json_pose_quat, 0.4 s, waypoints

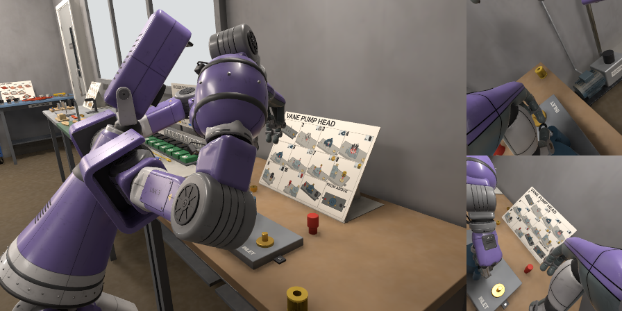R 332 -300 322, 0 0 -100, 91 42 0, 52, tips 15 13 124, 23 80 125, 6 81 125, -10 40 66. L 326 -146 102, 0 -2 -100, -1 100 -2, 3, tips 18 -33 106, 18 -59 108, 6 -44 66, -10 -41 59. Base. Camera -54 -909 517, 43 85 -30, 88 -47 -7
{"right": {"position": [0.332, -0.300, 0.322], "rotation": [0.002, 0.537, 0.844, 0.001], "gripper": 0.052, "thumb": [0.015, 0.013, 0.124], "index": [0.023, 0.080, 0.125], "middle": [0.006, 0.081, 0.125], "ring": [-0.010, 0.040, 0.066]}, "left": {"position": [0.326, -0.146, 0.102], "rotation": [0.002, 0.003, -1.000, 0.009], "gripper": 0.003, "thumb": [0.018, -0.033, 0.106], "index": [0.018, -0.059, 0.108], "middle": [0.006, -0.044, 0.066], "ring": [-0.010, -0.041, 0.059]}, "base": [0.000, 0.000, 0.000]}

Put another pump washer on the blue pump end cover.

{"right": {"gripper": 0.053, "thumb": [0.015, 0.012, 0.124], "ring": [-0.010, 0.041, 0.065]}, "left": {"position": [0.325, -0.144, 0.099], "rotation": [0.002, 0.003, -1.000, 0.013], "gripper": 0.000, "thumb": [0.017, -0.036, 0.105], "index": [0.019, -0.055, 0.106]}}
